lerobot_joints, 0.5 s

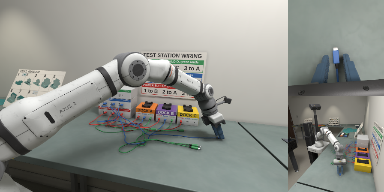R joints 34 56 54 -18 47 38, 695 -492 21, 20 -41 -89, -89 -46 0, 26. Torso joints 400. Base. Camera -42 -416 324, 90 39 -20, 40 -92 4
{"j1.pos": 34.2, "j2.pos": 56.0, "j3.pos": 54.3, "j4.pos": -17.6, "j5.pos": 47.0, "j6.pos": 38.0, "grip.pos": 23, "t1.pos": 400.2, "forward.pos": 0.0, "left.pos": 0.0, "turn_left.pos": 0.0}

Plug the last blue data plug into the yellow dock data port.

{"j1.pos": 34.4, "j2.pos": 56.6, "j3.pos": 53.9, "j4.pos": -17.7, "j5.pos": 46.2, "j6.pos": 38.1, "grip.pos": 0, "t1.pos": 400.1, "forward.pos": -0.1, "left.pos": 0.0, "turn_left.pos": 0.0}
